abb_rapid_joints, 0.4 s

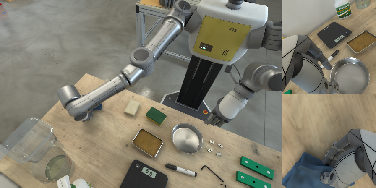R joints 82 16 110 28 -98 -86 -59, 672 -490 30, -63 -38 -68, 58 34 -74, 17, tips 16 34 134, 25 67 135, 6 68 136, -11 67 131. L joints 100 63 -85 118 -107 57 -104, 550 71 194, -3 -17 -99, -98 21 0, 17, tips 15 -28 134, 16 -74 136, 7 -47 80, -11 -43 71. Torso joints 737. Camera 948 -49 759, -54 -26 -80, -44 90 1
T_ROB_R: MoveAbsJ [82.1,16.0,109.8,27.8,-97.9,-86.5,-59.3], vmax, fine, tool0;
T_ROB_R: g_MoveTo 17.1;
T_ROB_R: Set_thumb [15.8,34.2,134.3];
T_ROB_R: Set_index [24.9,67.1,135.2];
T_ROB_R: Set_middle [6.3,68.0,135.7];
T_ROB_R: Set_ring [-11.2,67.2,131.5];
T_ROB_L: MoveAbsJ [99.8,63.0,-85.3,117.5,-106.6,57.2,-104.0], vmax, fine, tool0;
T_ROB_L: g_MoveTo 16.5;
T_ROB_L: Set_thumb [14.8,-27.6,134.2];
T_ROB_L: Set_index [16.4,-73.7,135.6];
T_ROB_L: Set_middle [6.9,-46.9,80.1];
T_ROB_L: Set_ring [-11.0,-43.2,71.5];
Set_torso [736.6];

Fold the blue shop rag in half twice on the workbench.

T_ROB_R: MoveAbsJ [85.0,15.7,110.6,30.8,-95.2,-85.5,-61.5], vmax, fine, tool0;
T_ROB_R: g_MoveTo 26.7;
T_ROB_R: Set_thumb [14.8,28.2,134.3];
T_ROB_R: Set_index [24.9,72.4,135.9];
T_ROB_R: Set_middle [6.4,73.4,136.5];
T_ROB_R: Set_ring [-11.2,73.2,131.5];
T_ROB_L: MoveAbsJ [99.8,63.1,-85.3,117.7,-106.6,57.3,-103.9], vmax, fine, tool0;
T_ROB_L: Set_thumb [14.6,-27.9,134.2];
T_ROB_L: Set_index [16.3,-73.4,135.6];
T_ROB_L: Set_middle [6.8,-46.8,80.1];
T_ROB_L: Set_ring [-11.0,-43.2,71.6];
